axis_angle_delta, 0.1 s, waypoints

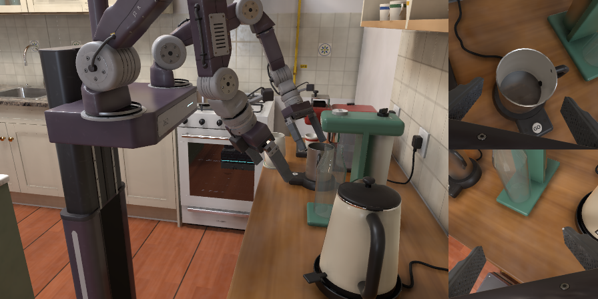R 426 -118 204, 42 38 -82, 67 -74 0, 110. L 539 273 144, 47 -33 -82, -58 -81 -1, 110. Camera 474 -910 535, -19 92 -34, 98 20 0

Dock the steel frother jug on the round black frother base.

right position: 0.0 -0.1 0.1; rotation: 0.07 -0.47 -0.88 0.1; gripper: 11.0
left position: -3.0 2.1 4.7; rotation: -0.30 0.58 -0.76 0.4
